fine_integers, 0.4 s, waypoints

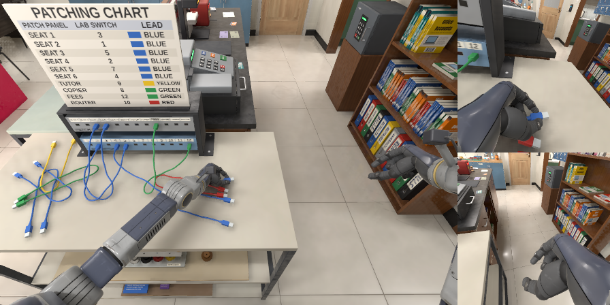R 459 -372 1058, 28 45 -85, 85 -53 0, 15, tips 15 25 124, 15 68 125, 6 43 74, -10 40 66, -22 39 59. L 584 8 840, 15 -69 -71, -98 -21 0, 0, tips 16 -38 124, 18 -61 125, 6 -43 72, -10 -40 63, -21 -39 57. Base. Head 0 47. Camera 113 -1 1494, 68 0 -73, 0 -100 0
45889,-37195,105775,-24379,-13456,-7031,1510,1537,2537,12440,1530,6789,12546,612,4305,7391,-975,4019,6585,-2155,3913,5915,58426,811,83982,19600,-15930,8175,0,1605,-3799,12384,1753,-6062,12517,617,-4336,7163,-1005,-4047,6299,-2129,-3907,5668,0,0,0,-6,8203

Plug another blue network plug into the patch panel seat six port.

45832,-37180,105812,-24392,-13465,-7032,1505,1552,2534,12438,1506,6720,12511,606,4307,7404,-979,4010,6579,-2134,3923,5918,58399,769,84990,19586,-15935,8178,0,1751,-4833,12059,1722,-4872,12133,619,-4340,6659,-1003,-4051,5948,-2052,-4004,5390,15,-1,0,-35,8187
